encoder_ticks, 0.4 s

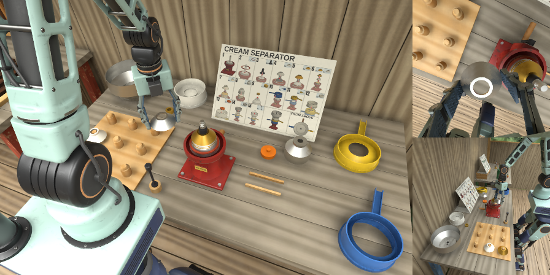R joints -5 16 3 131 0 33 -30, 379 53 234, 0 1 -100, 63 -78 -1, 79. Torso joints 408. Base. Camera -133 -340 815, 61 30 -73, 37 -92 -7
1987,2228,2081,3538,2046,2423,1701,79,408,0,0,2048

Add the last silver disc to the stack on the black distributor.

2113,2227,2045,3471,2055,2493,1533,71,408,0,0,2048
